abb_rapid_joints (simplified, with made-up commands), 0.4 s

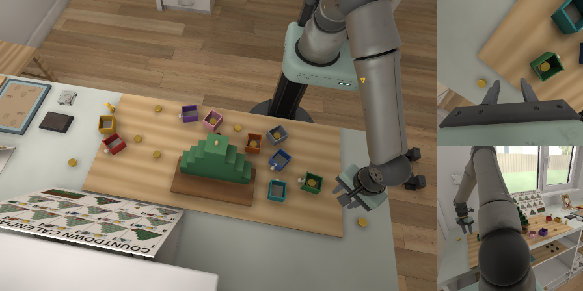R joints 14 45 34 97 -32 48 77, 577 98 69, -1 0 -100, -67 -74 0, 44. Torso joints 475. Base. Camera 859 -231 819, -45 -7 -89, -18 98 2
MoveAbsJ [14.1,45.4,34.3,97.0,-32.4,48.2,76.8], v10, fine, tool0;
g_MoveTo 44.1;
Set_torso [475.0];
Set_base [0.0,0.0,0.0];

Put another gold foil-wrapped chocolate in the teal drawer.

MoveAbsJ [2.0,50.8,27.4,85.7,-27.9,50.4,104.5], v200, fine, tool0;
Set_base [0.0,-0.1,0.0];
